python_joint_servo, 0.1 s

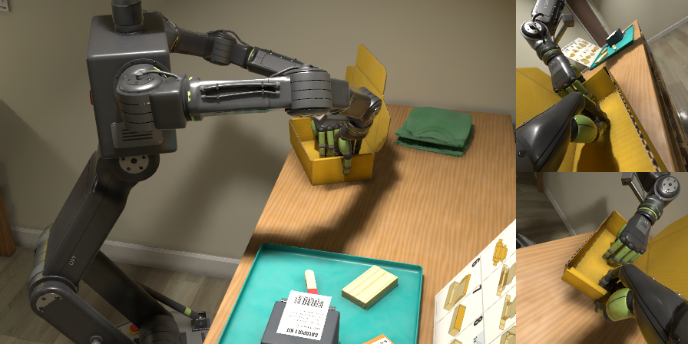R joints 95 13 -122 68 -48 45 125, 524 -13 879, 0 -18 -98, -1 98 -18, 25, tips 16 37 123, 21 77 125, 4 78 125, -12 76 121, -28 93 108. L joints 59 41 -74 76 121 -53 -76, 502 113 855, 2 -28 -96, -5 96 -28, 0, tips 15 -51 121, 23 -53 126, 5 -51 124, -13 -51 122, -27 -53 110. Torso joints 444. Base. Camera 67 -1422 1732, 14 85 -50, 98 -17 -2
right.servo_j([1.652, 0.220, -2.132, 1.189, -0.842, 0.785, 2.174])
right.gripper.move(0.025)
right.move_thumb(0.016, 0.037, 0.123)
right.move_index(0.021, 0.077, 0.125)
right.move_middle(0.004, 0.078, 0.125)
right.move_ring(-0.012, 0.076, 0.121)
right.move_little(-0.028, 0.093, 0.108)
left.servo_j([1.025, 0.718, -1.298, 1.335, 2.108, -0.932, -1.319])
left.gripper.move(0.000)
left.move_thumb(0.015, -0.051, 0.121)
left.move_index(0.023, -0.053, 0.126)
left.move_middle(0.005, -0.051, 0.124)
left.move_ring(-0.013, -0.051, 0.122)
left.move_little(-0.027, -0.053, 0.110)
torso.move(0.444)
base.move(0.000, 0.000, 0.000)

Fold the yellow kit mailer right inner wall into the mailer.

right.servo_j([1.651, 0.220, -2.132, 1.187, -0.842, 0.788, 2.173])
right.gripper.move(0.022)
right.move_thumb(0.016, 0.038, 0.123)
right.move_index(0.021, 0.074, 0.125)
right.move_middle(0.004, 0.076, 0.125)
left.servo_j([1.018, 0.715, -1.301, 1.325, 2.106, -0.933, -1.325])
left.move_thumb(0.018, -0.073, 0.109)
left.move_index(0.019, -0.035, 0.117)
left.move_middle(0.005, -0.044, 0.121)
